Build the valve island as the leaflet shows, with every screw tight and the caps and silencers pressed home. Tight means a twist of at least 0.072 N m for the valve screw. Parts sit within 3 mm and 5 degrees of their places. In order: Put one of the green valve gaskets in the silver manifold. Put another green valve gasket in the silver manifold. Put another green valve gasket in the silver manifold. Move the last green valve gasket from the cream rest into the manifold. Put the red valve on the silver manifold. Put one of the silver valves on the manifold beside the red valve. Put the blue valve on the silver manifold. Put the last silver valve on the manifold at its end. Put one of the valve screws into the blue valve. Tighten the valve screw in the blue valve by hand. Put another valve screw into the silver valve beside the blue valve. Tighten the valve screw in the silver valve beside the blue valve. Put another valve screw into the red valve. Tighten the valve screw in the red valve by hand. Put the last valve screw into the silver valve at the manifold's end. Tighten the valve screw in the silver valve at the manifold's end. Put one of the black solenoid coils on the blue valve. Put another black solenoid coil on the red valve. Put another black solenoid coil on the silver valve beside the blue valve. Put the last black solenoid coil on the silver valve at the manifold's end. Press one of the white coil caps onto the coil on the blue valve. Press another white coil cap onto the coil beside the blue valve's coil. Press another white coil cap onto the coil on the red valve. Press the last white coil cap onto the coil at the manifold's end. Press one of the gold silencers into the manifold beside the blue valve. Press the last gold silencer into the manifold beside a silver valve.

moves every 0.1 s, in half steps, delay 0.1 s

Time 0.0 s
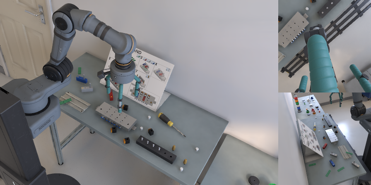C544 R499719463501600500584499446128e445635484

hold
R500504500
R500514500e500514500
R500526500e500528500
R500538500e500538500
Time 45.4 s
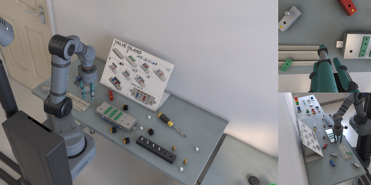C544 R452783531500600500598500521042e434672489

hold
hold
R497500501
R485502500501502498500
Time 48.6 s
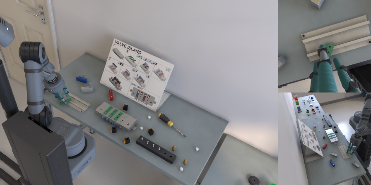C544 R414795534516596524598487488043e405677483

Re508494512
hold
hold
hold
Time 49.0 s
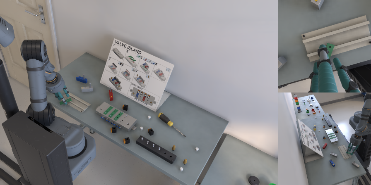C544 R414795534516596524598487488042e406675484

hold
R501508503
R503514503
R503514503
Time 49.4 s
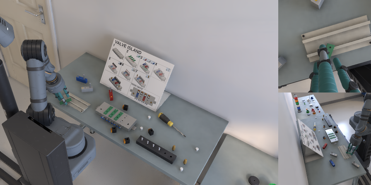C544 R414796535516596524598487488042e406676485

R503510503
R499506502
hold
R500500500
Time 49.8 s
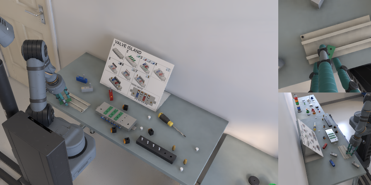C544 R414798535516596524598487488042e405677487

R502500501500500500483
hold
R500500500
hold
hold
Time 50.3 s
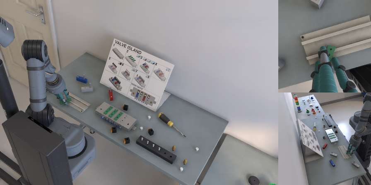C544 R414798535516596524598487488032e406677487

hold
R500500500500500500492
hold
hold
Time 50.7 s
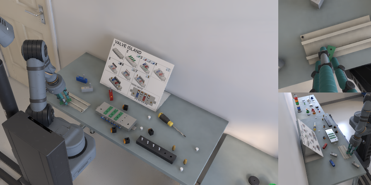C544 R414798535516596524598487488031e406677487

R500500500500500500504
hold
hold
R503484499
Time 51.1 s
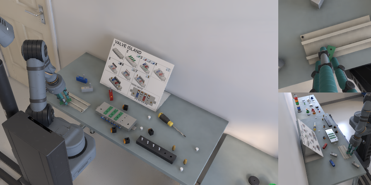C544 R414798535516596524598487488030e406677487

R512468496
R536462486496494500500
R564464476493488501500
R584474469490486503500e557478471
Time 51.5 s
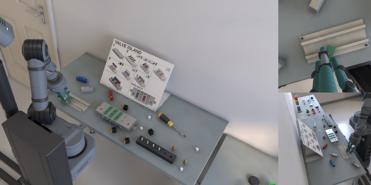C544 R417793534516596524598486489030e409673483

R592484464488484502500e550488477
R595488463487482501500e545492484
R594488465488480502500e541494489
R596490466488480502500e539496494
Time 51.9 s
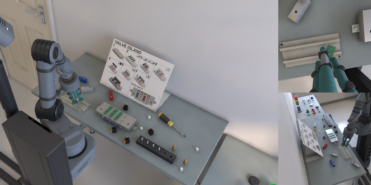C544 R439788526511598518599488504030e423669477

R597490464489480500500e537500500
R597490464489480500500e537502504
R595490463489480500500e539504511
R597490464488480502500e543506515
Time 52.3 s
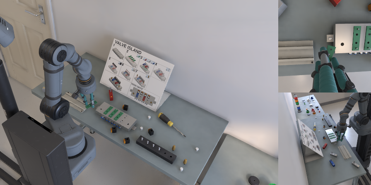C544 R457786519507599513598491517030e430669477

R597490464488480502500e550508516
R597490464490480503500
R597490464490480503500
R596492466490480503500
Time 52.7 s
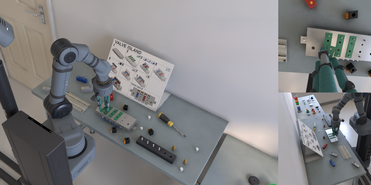C544 R481783510503600506594496534030e445671480

R592498466492480503500
R576512473495486502500
R558524478496492500500
R531526487
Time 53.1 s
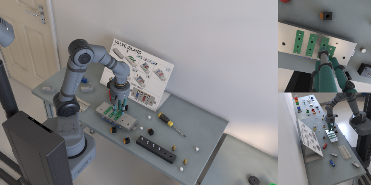C544 R497783504499600501589500545030e457673483

R510522496501498498500
R500514500
hold
hold
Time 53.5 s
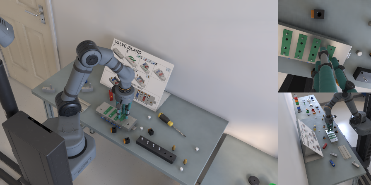C544 R502788502500600500588500547030e463674484

hold
R500502500
R500506500
R500508500498502499500
R500510500
